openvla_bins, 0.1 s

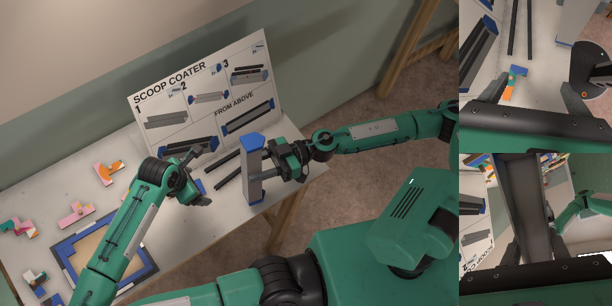R 51 44 1475, -93 31 -19, 36 73 -58, 44. L -83 86 1484, 37 18 91, 52 77 -36, 90. Base. Camera 1498, 6 -45 -89

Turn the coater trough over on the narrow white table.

128 128 129 120 137 134 79 127 128 128 128 128 128 208 128 128 128
